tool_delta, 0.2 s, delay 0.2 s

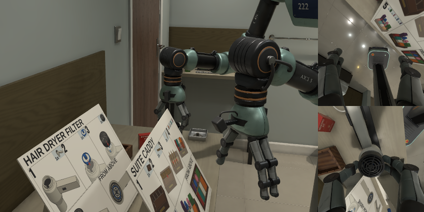R 50 412 1129, 1 100 1, 88 0 -48, 52, tips 0 -35 146, 12 33 146, -12 35 147. L 175 329 630, 0 100 0, -45 0 89, 126, tips 0 75 145, 12 -74 147, -12 -74 147. Base. Camera 581, 0 29 96, 100 -2 0

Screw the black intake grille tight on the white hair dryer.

R501500501499499602482t500526492i500480495m500478495 L500500500500500500500 B500500500
